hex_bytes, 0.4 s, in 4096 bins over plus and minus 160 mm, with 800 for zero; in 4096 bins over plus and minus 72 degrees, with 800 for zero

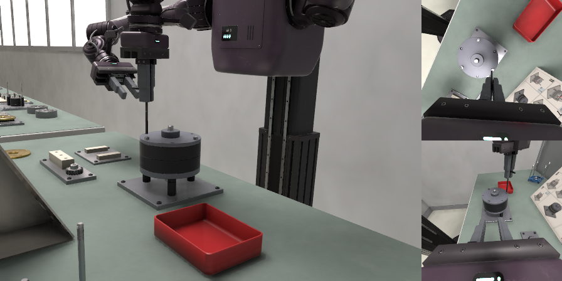R -205 101 959, 57 47 -67, -76 0 -65, 28. L -126 82 751, 1 100 1, -35 1 -94, 5. Base. Camera 293, 1 22 98, 100 -4 0

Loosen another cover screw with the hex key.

8007FB7FC800800800BFA8007FD8047F7809C21FFF800800800
